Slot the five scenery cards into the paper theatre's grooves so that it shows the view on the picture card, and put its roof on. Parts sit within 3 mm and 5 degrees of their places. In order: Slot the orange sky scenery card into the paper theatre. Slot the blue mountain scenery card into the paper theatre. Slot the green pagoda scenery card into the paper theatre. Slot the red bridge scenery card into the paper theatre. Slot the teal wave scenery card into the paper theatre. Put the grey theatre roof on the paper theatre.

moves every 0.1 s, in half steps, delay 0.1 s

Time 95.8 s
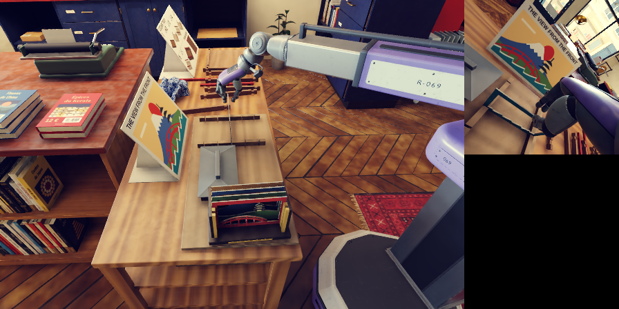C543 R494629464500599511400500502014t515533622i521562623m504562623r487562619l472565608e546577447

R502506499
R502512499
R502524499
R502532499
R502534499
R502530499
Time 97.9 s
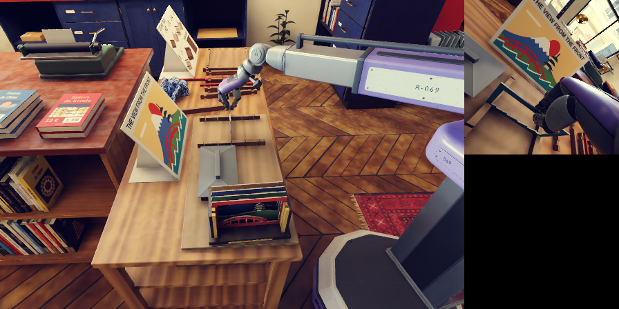C543 R494638464500599511400500502001t515538622i521554621m504553623r487554620l472553607e545584447

Rt501515494i500496498m500496498
Rt501513495r500497499
Rm501495498l500499500
hold
hold
hold
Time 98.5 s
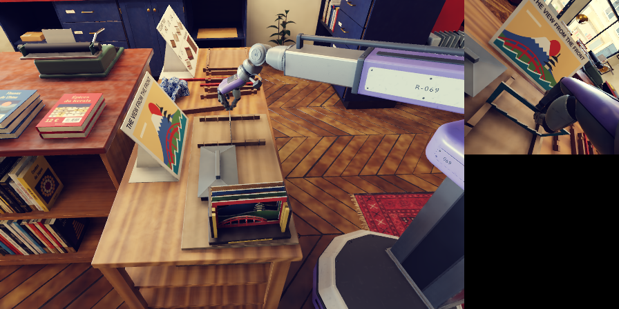C543 R494638464500599511400500502000t515540622i521553620m505554623r487554620l472550606e545584447

R503494500t502511496i499498500m500495498
R503486500t501509497
R503472500i500499500m500496498
R503458500t501508497
R503442500
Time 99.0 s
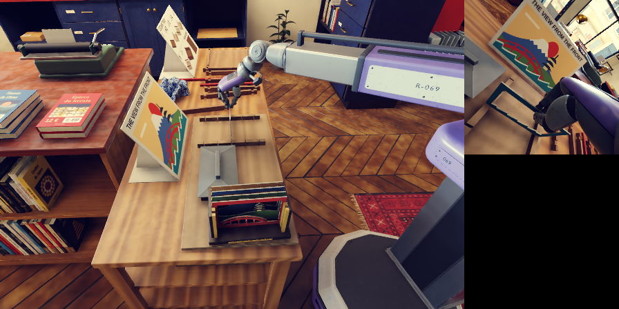C543 R494633464500599511400500502000t515539622i521553621m504553623r487554620l472550606e545580447

R504428499m500497499
R504412499t501506498
R503404500
R503406500t500506498
R503420500
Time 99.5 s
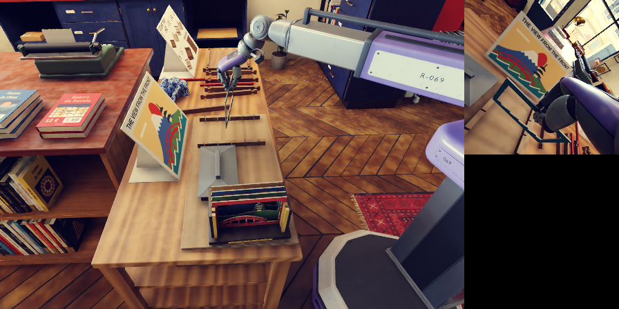C543 R494613464500599511400500502000t516539622i521554621m504553623r487552619l472550606e546563447

R500442500
R500464500
hold
R503494500
hold
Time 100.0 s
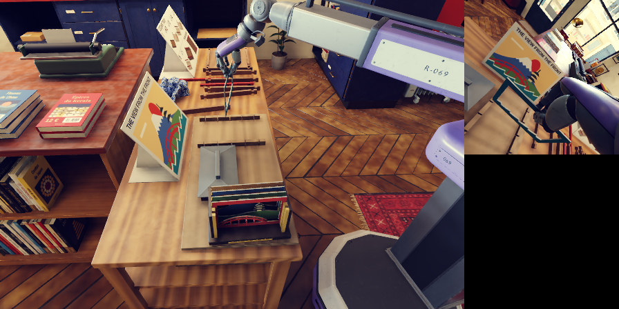C543 R494604464500599511400500502000t516539622i521554621m504553623r487552619l472550606e546555447

hold
hold
R504500489500504500500
R504500478498508501500
R507498454498516501500
R509494431498522501500
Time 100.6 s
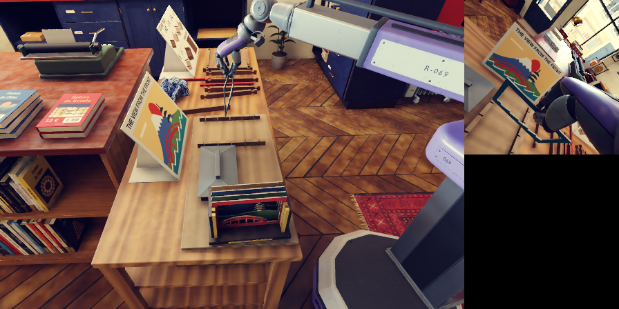C543 R494604461500600510400500506000t516539622i521554621m504553623r487552619l472550606e546555443

R512494404498530501500
R513494387497536503500
R512494378497540503500
R513492375497542503500
R514492376497542503500
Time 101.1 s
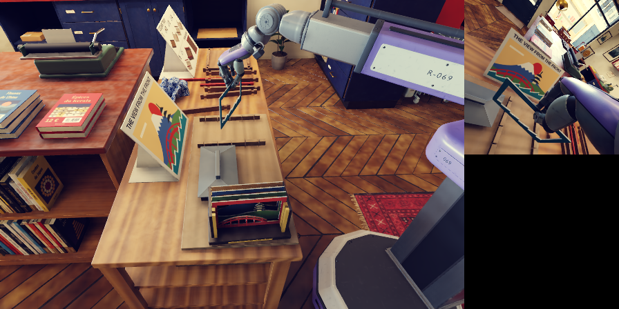C543 R497603437501600508406498533000t516539622i521554621m504553623r487552619l472550606e550555413

R517494379497542503500
R519492379497540503500
R520492374497540503500
R518490372497542503500
R514488373497542503500
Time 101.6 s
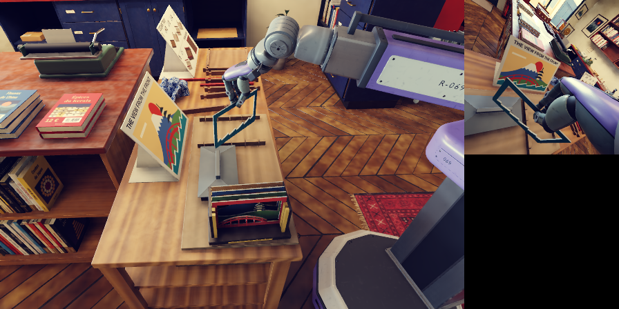C543 R501601407501600506422497563000t516539622i521554621m504553623r487552619l472550606e553554382

R514488373496542501500
R515488375496540501500
R518490375496542501500t499505498i499497499m500498499
R519492379496540501500
R518494381496540501500
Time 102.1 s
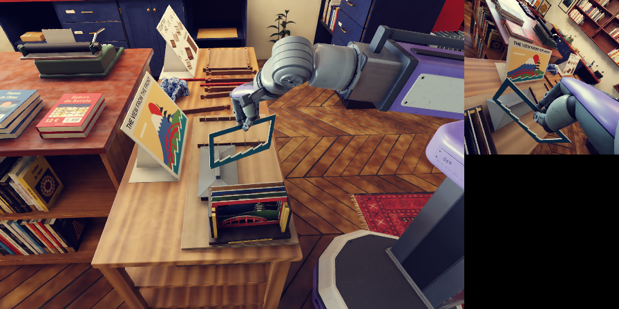C543 R505598376499600504449497586000t515539622i521554621m504553623r487552619l472550606e551551353

R516496388496536501500
R514498400496534501500
R510502417494528500500
R505508439496522498500
R502516456496516498500
